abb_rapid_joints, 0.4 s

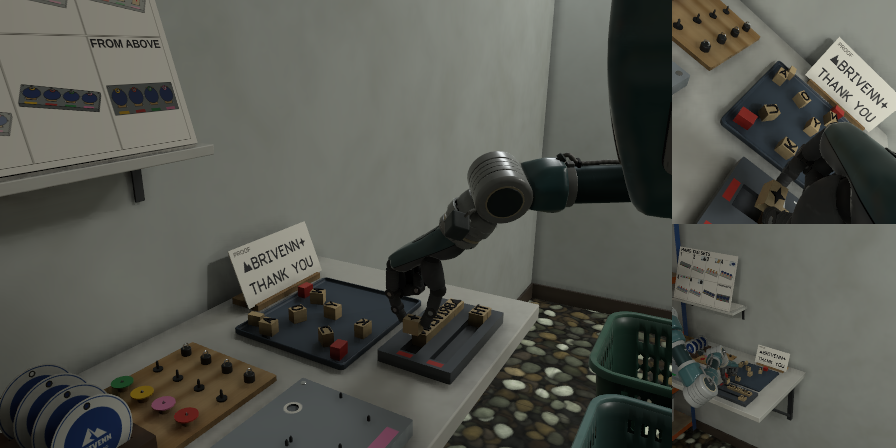R joints -32 48 2 130 21 -57 34, 352 -271 61, 0 1 -100, 100 -1 0, 10, tips 15 29 124, 15 63 125, 7 45 63, -10 42 56, -22 42 51. Torso joints 781. Base. Camera 87 390 412, 49 -83 -29, -87 -50 -3
MoveAbsJ [-32.0,47.7,2.3,130.2,20.8,-56.8,34.0], vmax, fine, tool0;
g_MoveTo 10.2;
Set_thumb [15.3,28.8,124.3];
Set_index [15.2,62.9,125.3];
Set_middle [6.9,45.0,62.7];
Set_ring [-9.7,42.3,56.2];
Set_little [-21.7,41.7,50.7];
Set_torso [781.1];
Set_base [0.0,0.0,0.0];

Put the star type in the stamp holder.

MoveAbsJ [-32.1,43.7,0.5,129.1,15.6,-57.4,35.9], vmax, fine, tool0;
g_MoveTo 0.0;
Set_thumb [16.1,39.0,121.3];
Set_index [16.2,53.9,122.7];
Set_middle [6.8,45.0,62.7];
Set_ring [-9.8,42.5,56.1];
Set_little [-21.4,41.7,50.5];
Set_base [-0.1,0.1,0.0];
